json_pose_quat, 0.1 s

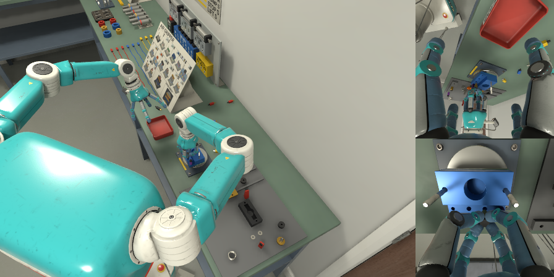R 489 -85 86, 0 0 -100, -100 -9 0, 8, tips 0 -10 123, 10 0 123, 0 11 123, -12 0 123. L 567 137 168, -8 -44 -90, 81 49 -32, 126, tips 0 73 123, 73 0 123, 0 -73 123, -73 0 123. Base. Camera -145 -409 1057, 59 22 -77, 39 -92 3
{"right": {"position": [0.489, -0.085, 0.086], "rotation": [0.000, 0.739, -0.674, 0.000], "gripper": 0.008, "thumb": [0.000, -0.010, 0.123], "index": [0.010, 0.000, 0.123], "middle": [0.000, 0.011, 0.123], "ring": [-0.012, 0.000, 0.123]}, "left": {"position": [0.567, 0.137, 0.168], "rotation": [0.066, 0.454, 0.862, -0.218], "gripper": 0.126, "thumb": [0.000, 0.073, 0.123], "index": [0.073, 0.000, 0.123], "middle": [0.000, -0.073, 0.123], "ring": [-0.073, 0.000, 0.123]}, "base": [0.000, 0.000, 0.000]}

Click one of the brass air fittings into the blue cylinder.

{"right": {"position": [0.489, -0.086, 0.083], "rotation": [-0.002, 0.739, -0.674, 0.002], "gripper": 0.000, "thumb": [0.000, -0.001, 0.118], "index": [-0.003, 0.000, 0.116], "middle": [0.000, -0.002, 0.116], "ring": [-0.001, 0.000, 0.116]}}
